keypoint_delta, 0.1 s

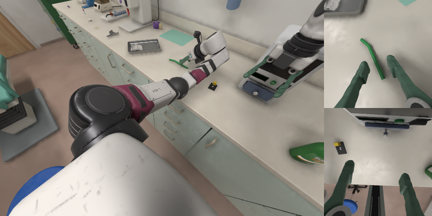R 361 278 285, 0 100 0, 53 0 -84, 100. L 139 378 575, -35 74 57, 85 0 52, 41. Camera 424, 0 84 54, 100 0 0

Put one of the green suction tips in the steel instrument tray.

R500500500 L489519506495501498497500496
